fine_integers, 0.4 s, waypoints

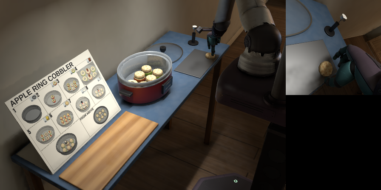R 421 -450 51, -6 -4 -100, 63 -78 0, 39, tips 15 9 124, 15 84 125, 6 44 74, -10 40 66, -21 39 59. Base. Camera -172 1027 890, 47 -66 -59, -82 -57 -2
42070,-44988,5073,29435,10355,-1050,3943,1503,940,12433,1509,8402,12542,629,4364,7399,-969,4021,6593,-2140,3907,5917,0,0,0

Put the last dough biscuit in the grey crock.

42265,-45030,2316,29431,10351,-1048,3958,1498,951,12435,1511,8409,12544,630,4355,7364,-969,4018,6582,-2117,3910,5926,-1,-4,0
